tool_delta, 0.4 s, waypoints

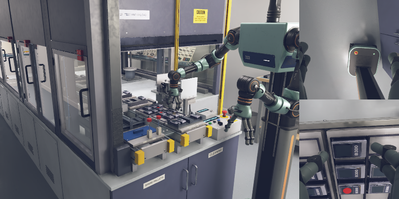R 173 595 1794, 0 100 0, 62 0 -79, 70, tips 0 -44 146, 12 43 147, -12 43 147. L 398 488 1069, -12 99 -6, -40 0 92, 126, tips 0 75 145, 12 -74 147, -12 -74 147. Base. Camera 798, 0 29 96, 100 0 0

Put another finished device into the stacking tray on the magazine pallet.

R501501519500500501501t500500500i500501500m500501500 L500501500 B500500500
